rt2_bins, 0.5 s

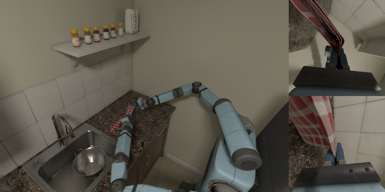R 824 -226 1120, 88 23 -43, 40 15 90, 5. L 761 -73 1126, 55 -83 -11, 40 14 91, 4. Camera 200 655 1921, 42 -72 -54, -84 -53 6

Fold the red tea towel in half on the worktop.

0 122 131 127 128 128 128 255 122 132 127 128 128 128 255
